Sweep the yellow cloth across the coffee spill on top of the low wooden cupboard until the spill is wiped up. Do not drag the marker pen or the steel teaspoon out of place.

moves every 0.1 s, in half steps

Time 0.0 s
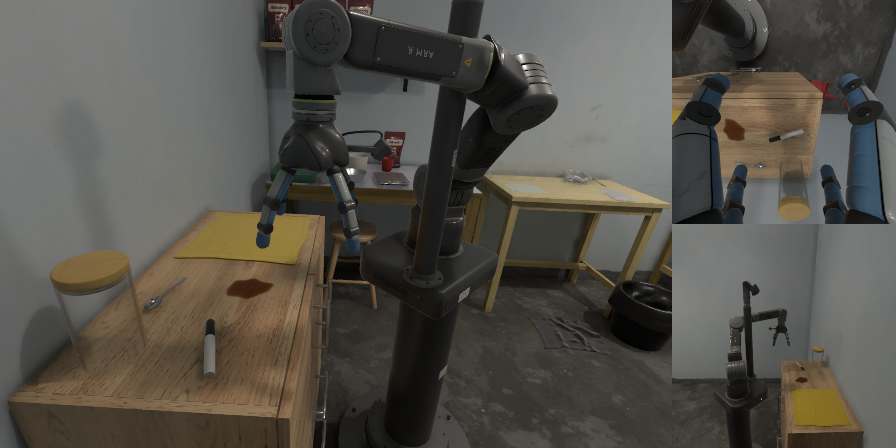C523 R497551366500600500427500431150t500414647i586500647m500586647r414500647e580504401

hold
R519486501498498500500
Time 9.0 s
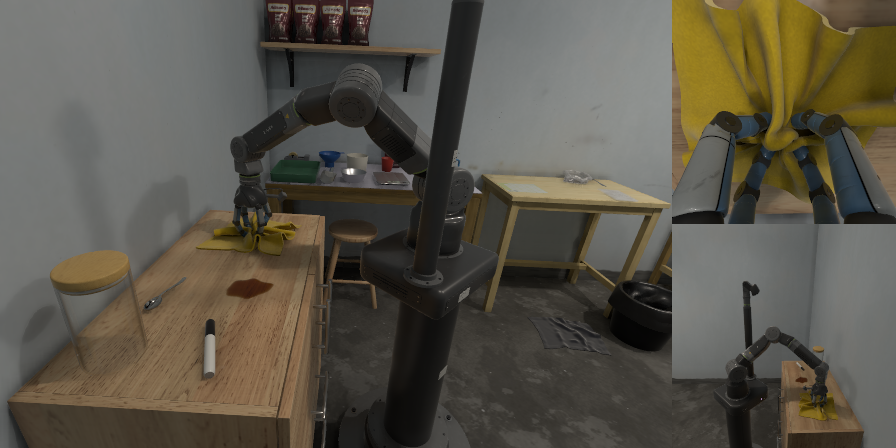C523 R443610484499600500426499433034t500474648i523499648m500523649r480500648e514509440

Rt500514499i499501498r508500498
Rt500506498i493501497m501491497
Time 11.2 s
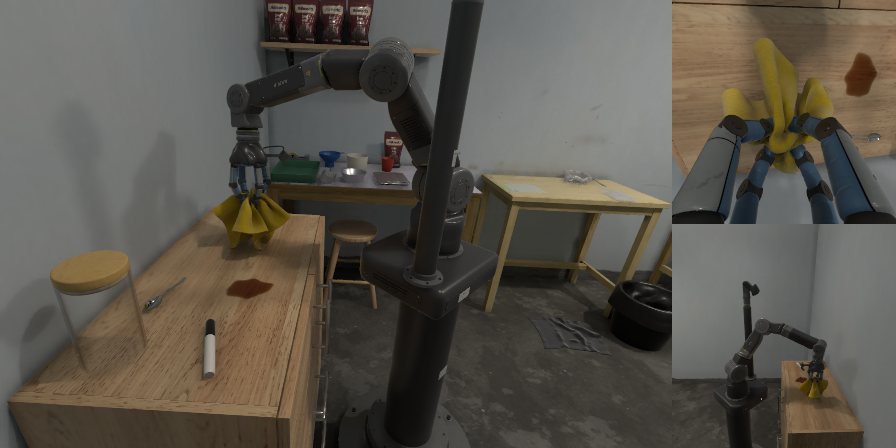C523 R448578466501599487426492433020t500481645i518499647m500517647r487499646e529496440

hold
hold
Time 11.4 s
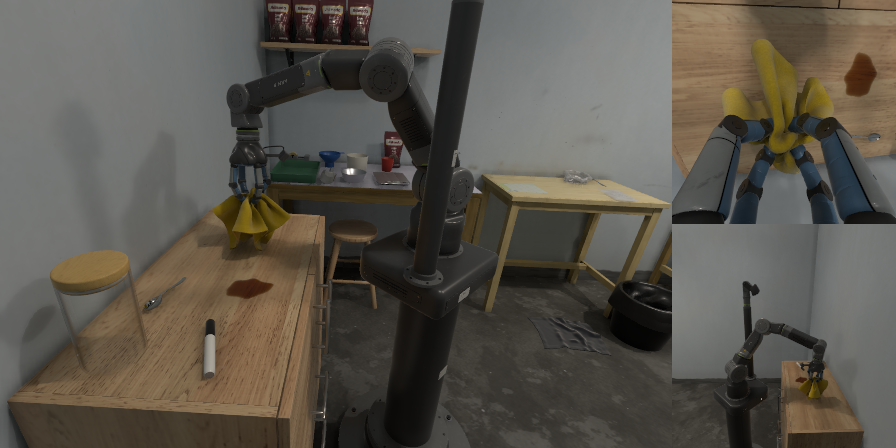C523 R447578466501599487426492433020t500481645i518499647m500517647r487499646e529496440

hold
hold
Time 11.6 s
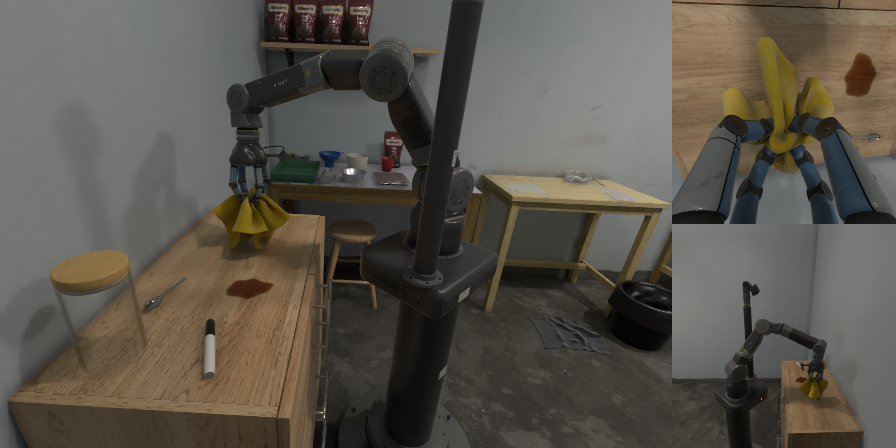C523 R447578466501599487426492433020t500481645i518499647m500517647r487499646e529496440

hold
hold
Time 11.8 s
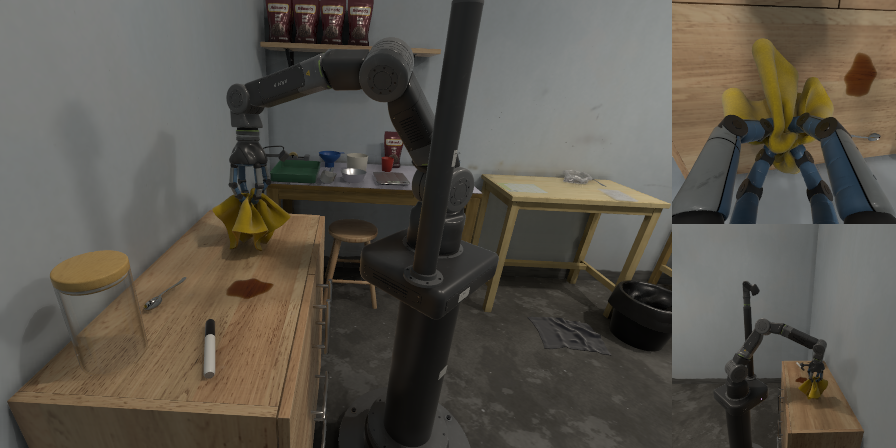C523 R447578466501599487426492433020t500481645i518499647m500517647r487499646e529496440

hold
Re502496508
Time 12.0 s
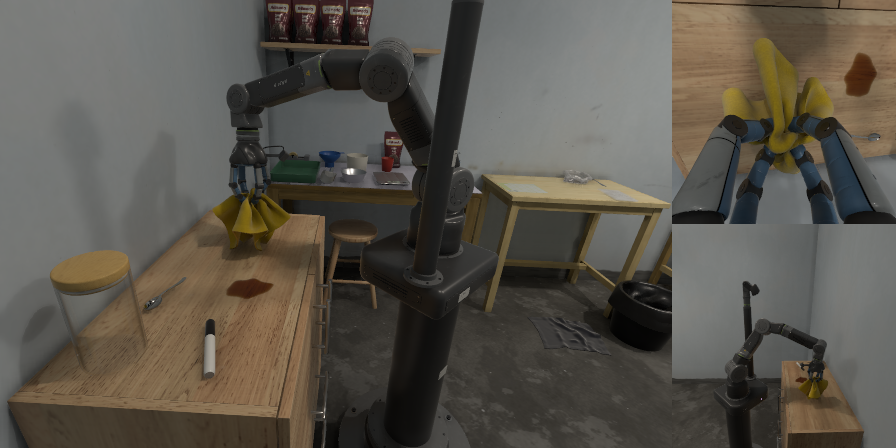C523 R447578466501599487426492433020t500481645i518499647m500517647r487499646e529496440

Re505492519
Re507488529
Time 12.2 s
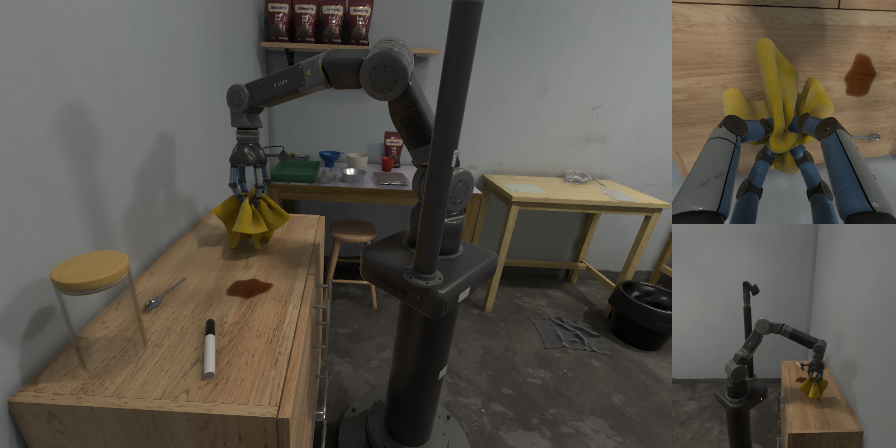C523 R448578466502599487426492433020t500481645i518499647m500517647r487499646e529495441

Re508486533
Re509488535
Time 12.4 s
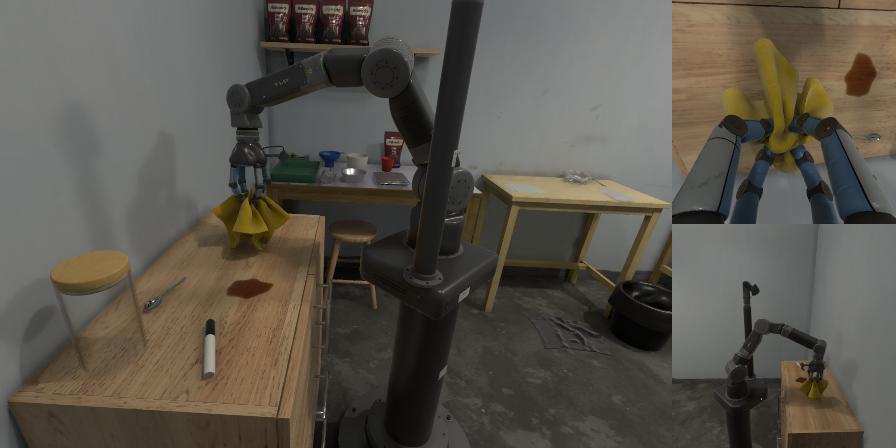C523 R447578466502599487426492433020t500481645i518499647m500517647r487499646e530494444

R500502500e508488533
R501516489e505494521
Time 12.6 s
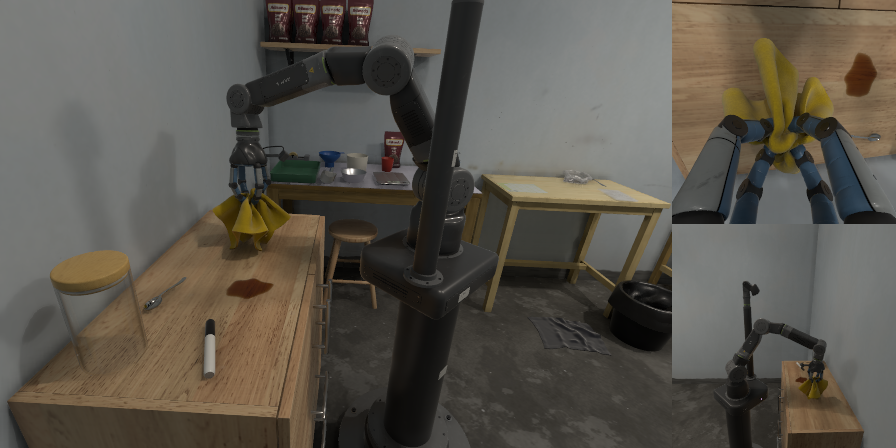C523 R447578466501599487426492433020t500481645i518499647m500517647r487499646e531493446

R502538475
R504566452
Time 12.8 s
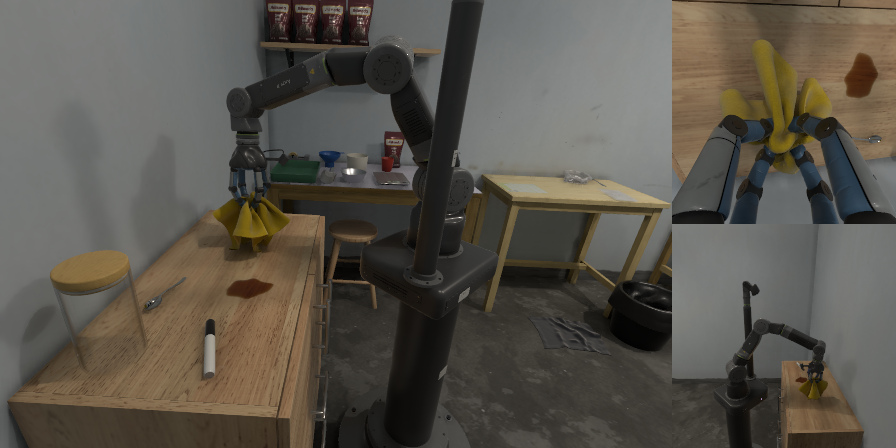C523 R448581464501599487426492433020t500481645i518499647m500517647r487499646e531493447

R505588431
R509594413
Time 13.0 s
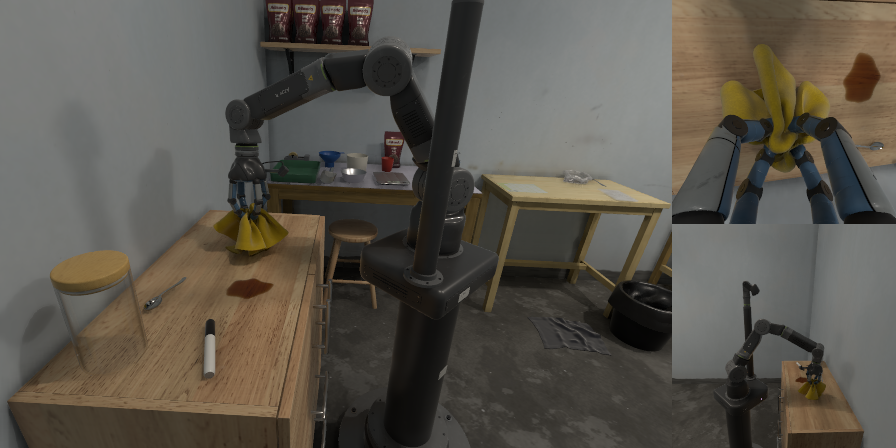C523 R448589458502599487426492433020t500481645i518499647m500517647r487499646e530494446

R511590403
R511580396
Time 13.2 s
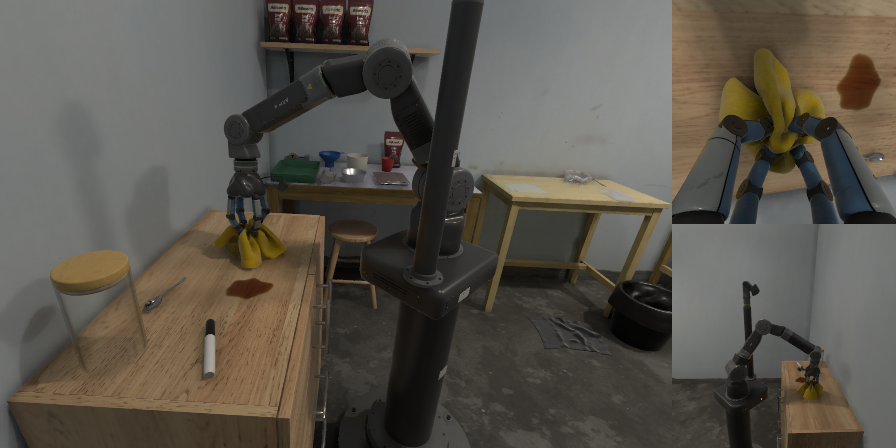C523 R449594452502599487426492433020t500481645i518499647m500517647r487499646e529495443

R511572394
R511562394
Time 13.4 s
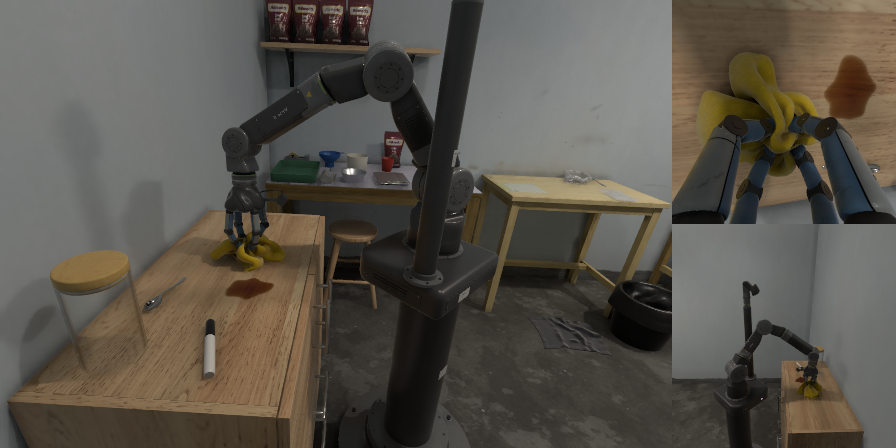C523 R450602441502599487426492433020t500481645i518499647m500517647r487499646e529496439

R512556398
R510542407
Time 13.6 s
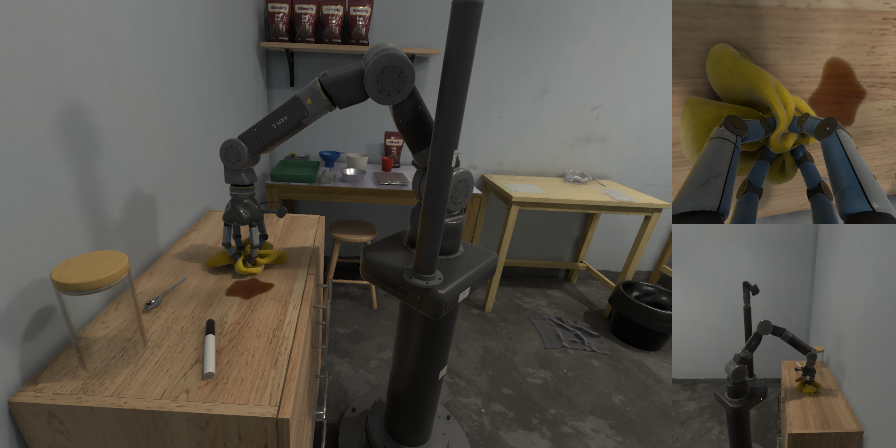C523 R450605435502599487426492433020t500481645i518499647m500517647r487499646e528498436

R508528416
R508514424498500500500
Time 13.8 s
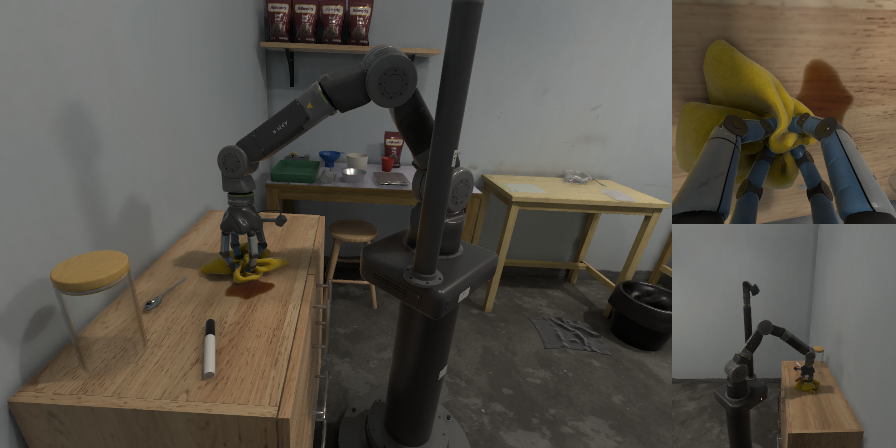C523 R451608427501599487426492433020t500481645i518499647m500517647r487499646e529499433

R508508426
R509508428e504504484
